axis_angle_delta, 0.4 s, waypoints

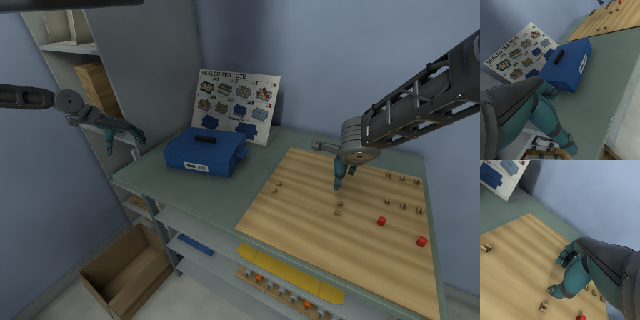R 288 -484 101, 0 0 -100, 98 -22 0, 47, tips 15 16 125, 24 78 126, 7 78 125, -10 41 66. L 303 246 114, 0 0 -100, -71 71 0, 96, tips 15 12 123, 21 -106 124, 4 -106 125, -13 -107 122. Base. Camera -242 -350 532, 77 23 -59, 26 -97 -5

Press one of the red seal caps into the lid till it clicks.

right position: -5.3 -11.5 -1.8; rotation: -0.34 0.07 -0.94 1.5; gripper: 5.2; thumb: 0.0 -0.2 0.0; index: 0.0 0.2 0.0; middle: 0.0 0.1 0.0; ring: 0.0 0.0 0.0
left position: 0.0 0.0 0.0; rotation: 0.99 0.14 0.06 0.1
base: 0.0 0.0 0.0
